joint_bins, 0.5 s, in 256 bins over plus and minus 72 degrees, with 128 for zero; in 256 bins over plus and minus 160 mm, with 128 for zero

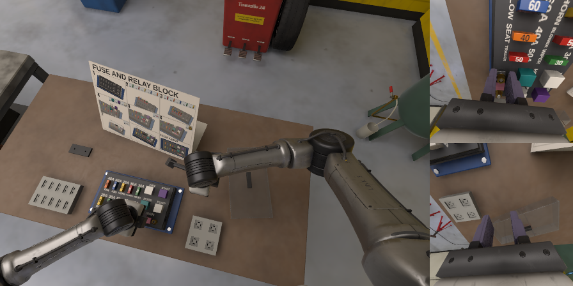R joints 50 19 -86 114 52 -95 25, 338 0 1004, 0 0 -100, 91 -41 0, 35. L joints 27 56 -76 124 39 -77 131, 278 242 920, 0 0 -100, 87 -49 0, 20. Torso joints 537. Base. Head -11 69. Camera 215 -11 1660, 36 -7 -93, -20 -98 0

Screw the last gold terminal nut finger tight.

128 128 128 128 128 128 128 94 128 128 128 128 128 128 128 0 128 128 128 128 128 128
